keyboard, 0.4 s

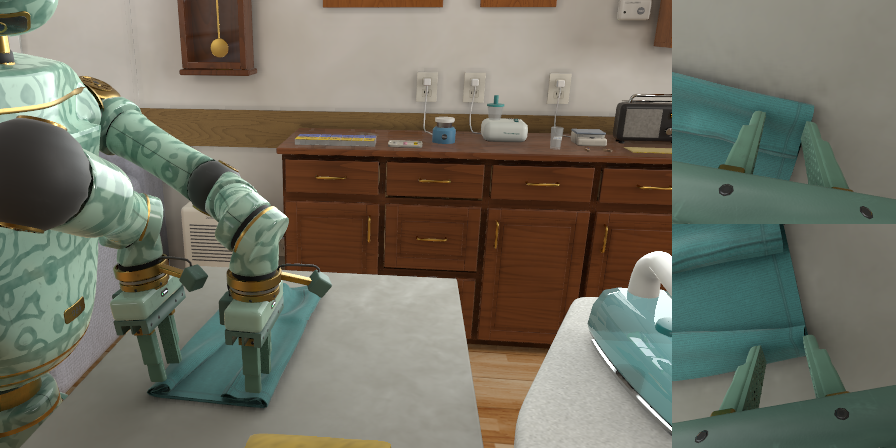R -237 448 737, 14 99 -3, -19 0 -98, 38. L -105 451 716, 0 100 1, -17 1 -99, 36. Base. Camera 487, 0 31 95, 100 0 0

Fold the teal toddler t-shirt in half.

R> f18 L> f18
